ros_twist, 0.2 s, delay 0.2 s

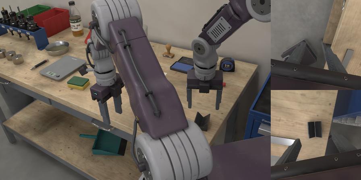R 477 -46 1017, 12 -7 -99, -39 -92 2, 84. L 489 279 1033, 0 0 -100, 71 -71 0, 55. Camera -247 274 1642, 81 -9 -57, -17 -98 -9

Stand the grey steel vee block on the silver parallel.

right_twist: {linear: {x: 0.008, y: -0.002, z: -0.048}, angular: {x: -0.02, y: -0.06, z: -0.20}}
right_gripper: {position: 0.084}
left_twist: {linear: {x: 0.000, y: 0.000, z: 0.000}, angular: {x: 0.00, y: 0.00, z: 0.00}}
left_gripper: {position: 0.055}
